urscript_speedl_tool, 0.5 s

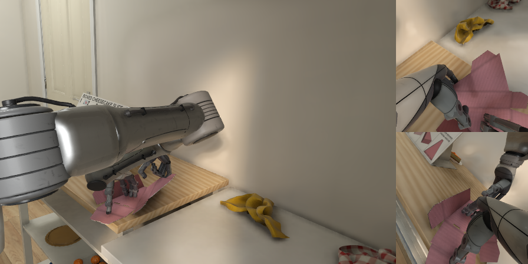R -238 511 931, 0 100 2, 35 -2 93, 104, tips 9 -10 133, 25 112 135, 7 114 135, -11 113 131. L -140 479 1036, -28 87 -42, -87 -41 -28, 30, tips 15 -19 122, 16 -83 124, 7 -47 80, -11 -43 72. Base. Camera 527, 2 27 96, 100 -6 0

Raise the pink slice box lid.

speedl(in_tool([0.000, 0.000, 0.000, 0.00, 0.00, 0.00]), a=5) # right
rq_move(28) # right
set_thumb([0.000, 0.000, 0.000]) # right
set_index([0.000, 0.000, 0.000]) # right
set_middle([0.000, 0.000, 0.000]) # right
set_ring([0.000, 0.000, 0.000]) # right
speedl(in_tool([-0.035, 0.096, -0.013, 0.24, 0.20, 0.30]), a=5) # left
rq_move(183) # left
set_thumb([0.000, 0.000, 0.000]) # left
set_index([0.000, 0.003, -0.001]) # left
set_middle([0.000, 0.000, 0.000]) # left
set_ring([0.000, 0.000, 0.000]) # left
set_base([0.000, 0.000, 0.000])
